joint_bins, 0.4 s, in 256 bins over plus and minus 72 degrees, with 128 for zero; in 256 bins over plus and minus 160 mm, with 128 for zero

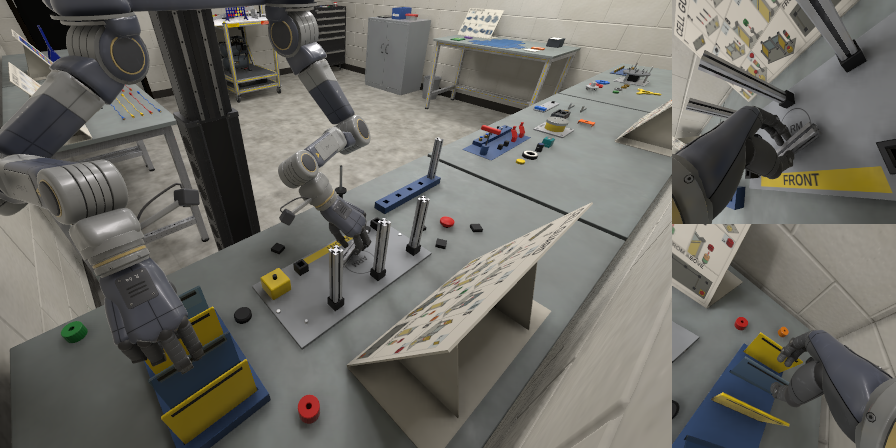R joints 66 61 -79 92 47 -66 22, 553 -320 158, -1 0 -100, 100 0 -1, 34, tips 15 22 124, 23 71 126, 6 71 125, -10 40 66, -21 40 59. L joints 21 34 -82 89 -6 -100 73, 452 91 33, -9 24 -97, -94 -34 0, 15, tips 16 -35 122, 23 -65 125, 6 -65 124, -10 -40 64, -21 -39 58. Torso joints 631. Base. Camera 875 -306 568, -60 50 -63, 64 77 0

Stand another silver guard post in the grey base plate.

128 128 128 128 128 128 128 91 128 128 128 128 128 128 128 128 128 128 128 128 128 128 128 128 128 128 127 128 129 128 87 127 138 131 129 123 129 128 124 129 128 128 130 128 128 129 128 128 128 128
